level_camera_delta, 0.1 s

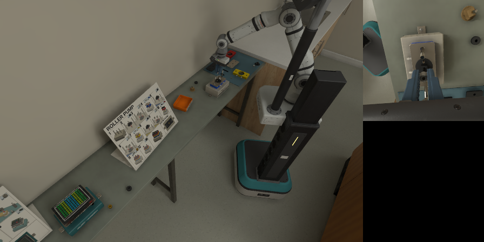R 249 899 1227, 0 100 0, -77 0 64, 12. Base. Camera 1947, 0 75 66, 100 0 0

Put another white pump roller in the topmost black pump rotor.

R500517500500500500488 B500500500
